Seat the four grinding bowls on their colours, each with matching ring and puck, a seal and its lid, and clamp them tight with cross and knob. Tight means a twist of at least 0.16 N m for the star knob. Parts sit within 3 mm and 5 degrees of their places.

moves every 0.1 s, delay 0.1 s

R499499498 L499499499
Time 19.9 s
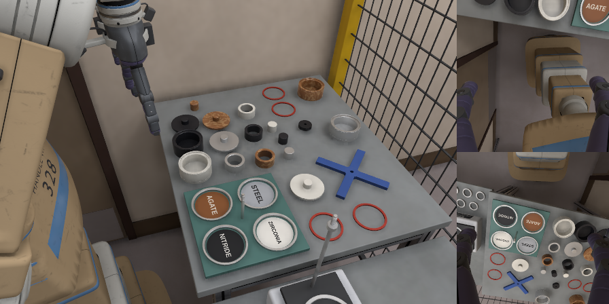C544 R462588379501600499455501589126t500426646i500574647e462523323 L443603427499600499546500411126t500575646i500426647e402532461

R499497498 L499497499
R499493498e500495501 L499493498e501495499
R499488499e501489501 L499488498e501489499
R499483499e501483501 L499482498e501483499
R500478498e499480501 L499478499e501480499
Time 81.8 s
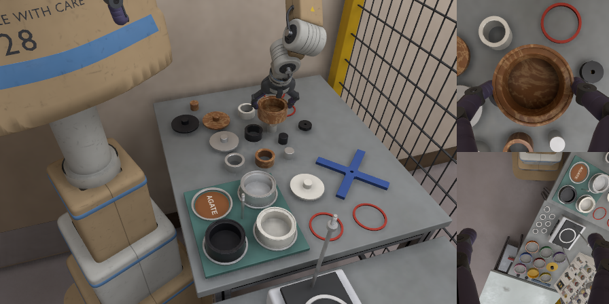C544 R457536339499600499578501562126t500426646i500574647e402472330 L534657466498591541600499506083t500550646i500451647e542550470

L474498463500485500500
L474498463500485500500
L475498464500485500500e506510470
L475498463500485500500e507505466
L476498464500486500500e506503466
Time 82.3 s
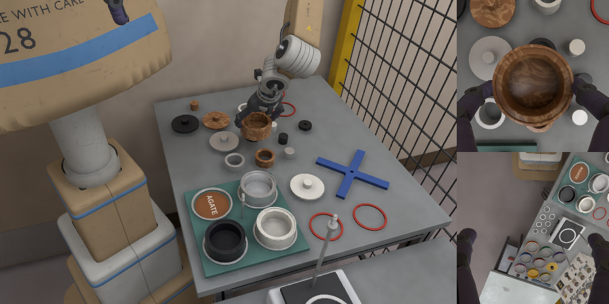C544 R457536339499600499578501562126t500426646i500574647e402472330 L521657447487591539595499533083t500550646i500451647e545557455

L476498464500486501500e504504468
L477499465500486501500e502503470
L476499464500486500500
L476498465500486500500
L474498463499486500500
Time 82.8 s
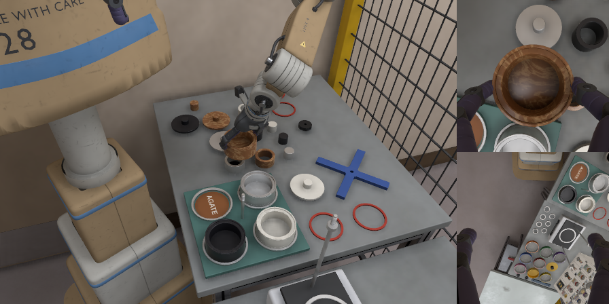C544 R457536339499600499578501562126t500426646i500574647e402472330 L509657429477591535583499555083t500550646i500451647e546560439

L475498463499487500500
L475498463500487500500e494507473
L477497464500487500500
L479499467500488500500
L482502472499490501500
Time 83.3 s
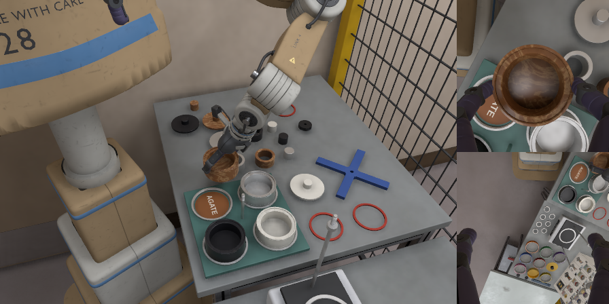C544 R457536339499600499578501562126t500426646i500574647e402472330 L497657409470591529567499574083t500550646i500451647e543564425

L487506476499491501500
L492509478500492500500
L496510482500494499500
L498510485499496500500
L500509489499497500500
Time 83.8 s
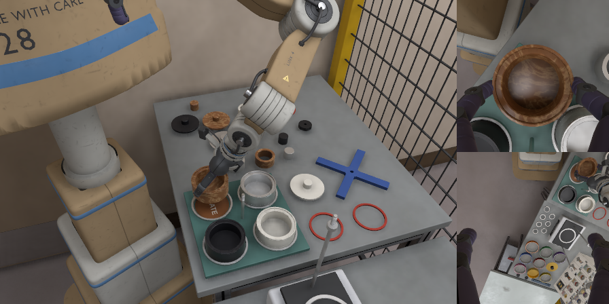C544 R457536339499600499578501562126t500426646i500574647e402472330 L491662397465591524555499583083t500550646i500451647e539569418

L501508491
L501506494500498499500
L501503497
L500500499
hold
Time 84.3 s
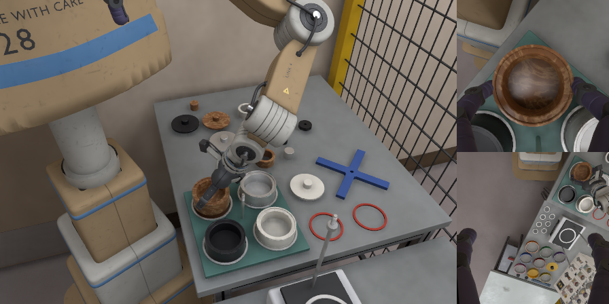C544 R457536339499600499578501562126t500426646i500574647e402472330 L492666393464591522552499586083t500550646i500451647e537571416

hold
hold
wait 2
L498498501
hold
hold
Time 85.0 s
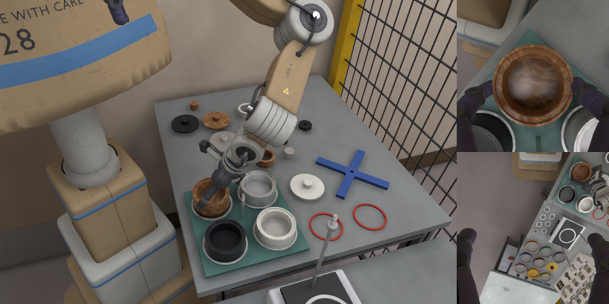C544 R457536339499600499578501562126t500426646i500574647e402472330 L492667393465591522552500585083t500550646i500451647e537571416

hold
L499499499
L500501499
L499502499
L499503500
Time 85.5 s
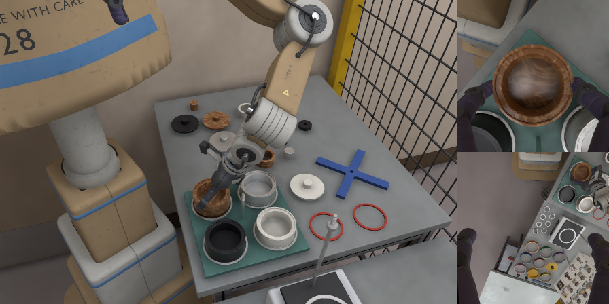C544 R457536339499600499578501562126t500426646i500574647e402472330 L492667393465591522552499586083t500550646i500451647e536572415

L499503500
L499502500
L499501500
hold
L499499500
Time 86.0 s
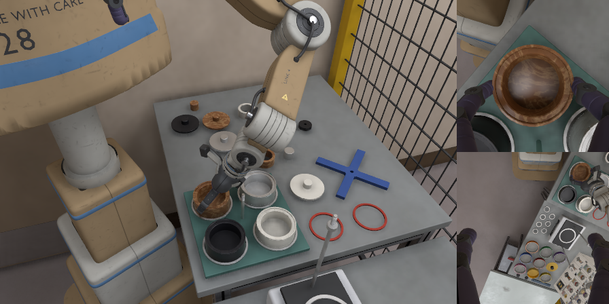C544 R457536339499600499578501562126t500426646i500574647e402472330 L492670392465591522552499585083t500550646i500451647e535573415

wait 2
L499499500t500471497i500544491
Lt500490500i500516500
Lt500501500i500499500
Lt500503500i500497500
L499499501t500504500i500495500
Lt500514500i500486500
hold
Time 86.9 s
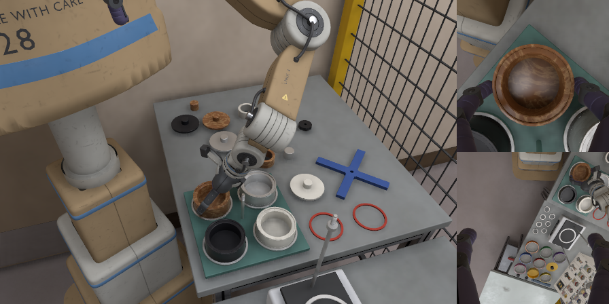C544 R457537339499600499578501562126t500426646i500574647e402472330 L492670392464591522552500585090t500554646i500447647e535573415

Lt500507500i500492500
Li500499500
Lt500498500
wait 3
L499496500
L500492500499500499500
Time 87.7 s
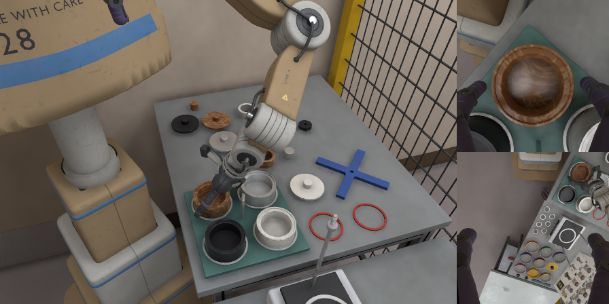C544 R457536339499600499578501562126t500426646i500574647e402472330 L492670393465591522552500585110t500564646i500437647e535573415

L501487500
L502482501499500498500
L504478504498501497500
L505478508497503495500e511485507
L506483518496507494500
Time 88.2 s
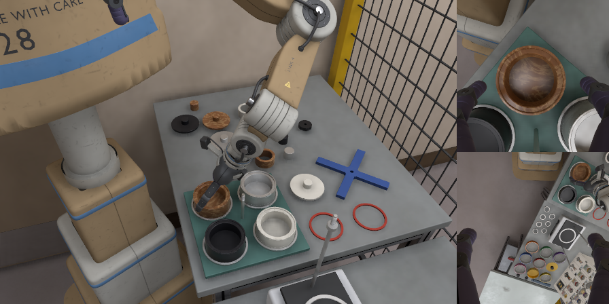C544 R457537339499600499578501562126t500426646i500574647e402472330 L494663393467592520552500585110t500564646i500437647e539569418

L505490527496509493500
L503496521497507495500
hold
hold
hold
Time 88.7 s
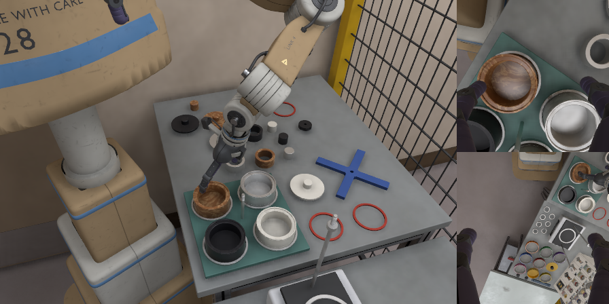C544 R457536339499600499578501562126t500426646i500574647e402472330 L497659401478596517561500579110t500564646i500437647e542566424

hold
L503499516497505497500t500496500i500504500
L507500532495510494500
L508499540493513492500i500504500
L507499539493513492500t500498500i500504500
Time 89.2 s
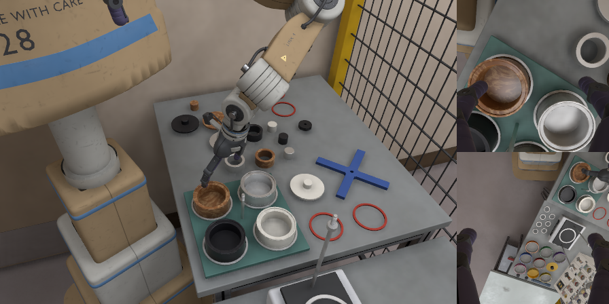C544 R457537339499600499578501562126t500426646i500574647e402472330 L498659407483597515566500575105t500561646i500439647e544565429

L507501534493511493500t500498500i500504500
L507504530494510495500t500498500i500504500
L506507525495509496500t500497500i500504500
L506510521495507496500t500497500i500505500
L505512517496505497500t500497500i500505500
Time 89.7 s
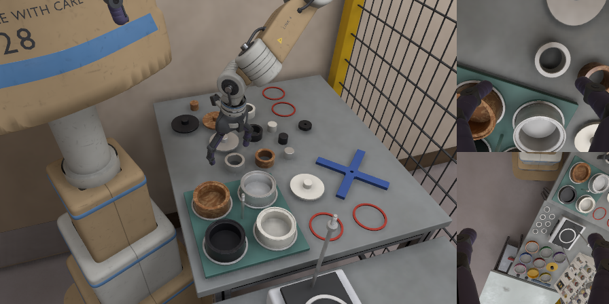C544 R457536339499600499578501562126t500426646i500574647e402472330 L503661423495600506580500560096t500557646i500445647e544563448

L504512513496504497500t500497500i500505500
L503510509497504498500t500497500i500505500
L503507507498503499500t500497500i500505500
L502505505498502499500t500502500i500505500
L501503503i500505500
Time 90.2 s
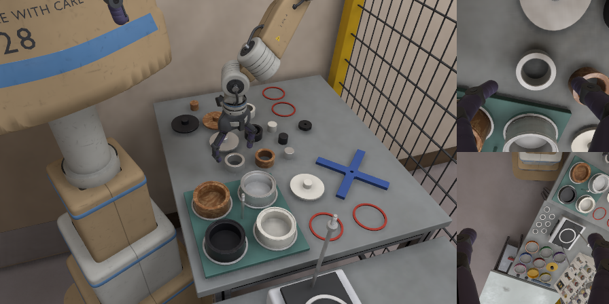C544 R457536339499600499578501562126t500426646i500574647e402472330 L506667430500600501584500554085t500553646i500452647e542562459

L500501502i500505500
Li500505500
Li500505500
Li500505500
Li500505500
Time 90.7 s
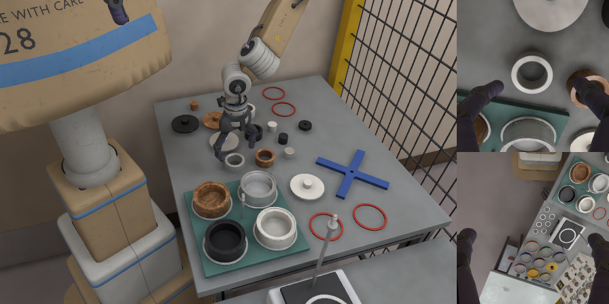C544 R457536339499600499578501562126t500426646i500574647e402472330 L507668431500600500585500553080t500556646i500458647e542562461

Li500505500
Li500505500
Li500505500
Li500505500
Li500505500
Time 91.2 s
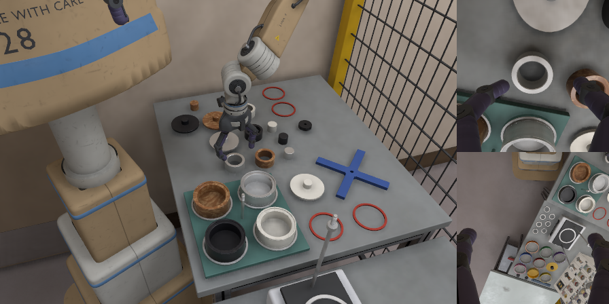C544 R457536339499600499578501562126t500426646i500574647e402472330 L507668431500600500585500553074t500556646i500465647e542562461

Li500505500
Li500505500
Li500505500
Li500505500
Li500505500
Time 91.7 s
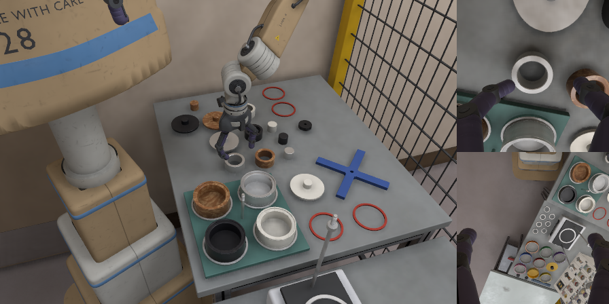C544 R457536339499600499578501562126t500426646i500574647e402472330 L507668431500600500585500553067t500556646i500472647e542562461

Li500505500
Li500505500
Li500505500
Li500505500
Li500505500
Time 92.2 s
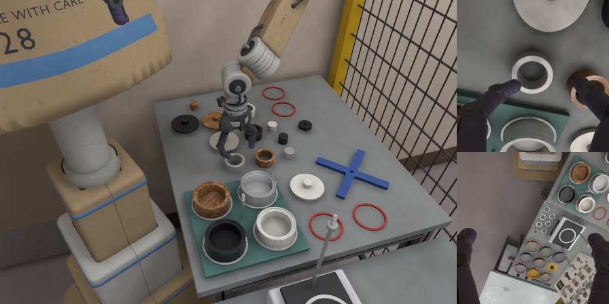C544 R457536339499600499578501562126t500426646i500574647e402472330 L507668431500600500585500553060t500556646i500479647e542562461

Li500505500
Li500505500
Li500505500
Li500505500
Li500505500
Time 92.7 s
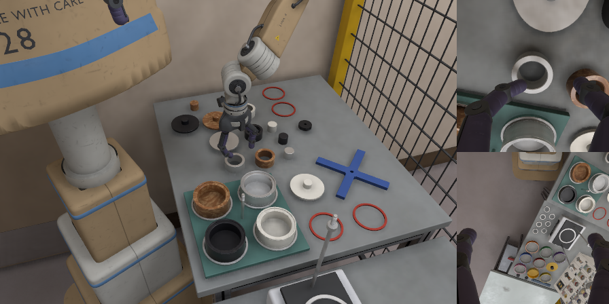C544 R457536339499600499578501562126t500426646i500574647e402472330 L507668431500600500585500553053t500556646i500486647e542562461

Li500506500
Li500506500
Li500506500
Lt500486500i500510495
Lt500492500i500502500
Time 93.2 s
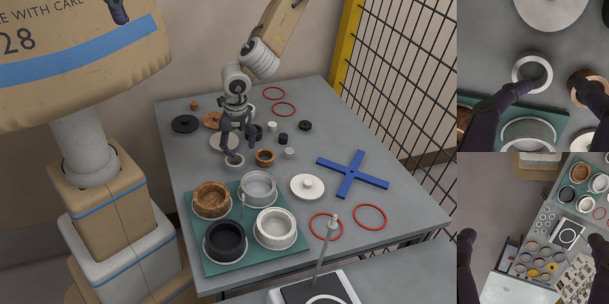C544 R457536339499600499578501562126t500426646i500574647e402472330 L507668431500600500585500553045t500556646i500494647e542562461

Lt500491500
Lt500495500
hold
Lt500495500
Lt500495500
